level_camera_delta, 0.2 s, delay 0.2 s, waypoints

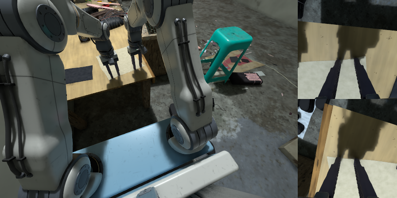R -71 466 541, 0 100 0, -86 0 -51, 31. L -200 466 467, 0 100 0, -86 0 -51, 31. Camera 899, 0 84 54, 100 0 0

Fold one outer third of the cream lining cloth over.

R500503500500500500485 L500503500500501500497
